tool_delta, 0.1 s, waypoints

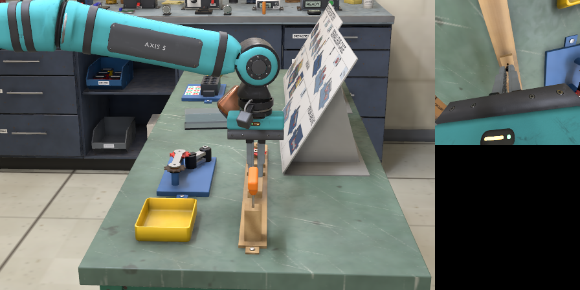R 71 496 1272, 0 100 0, -100 0 7, 7. Camera 556, 0 33 94, 100 1 0

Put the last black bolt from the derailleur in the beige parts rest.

R500500510499500499493
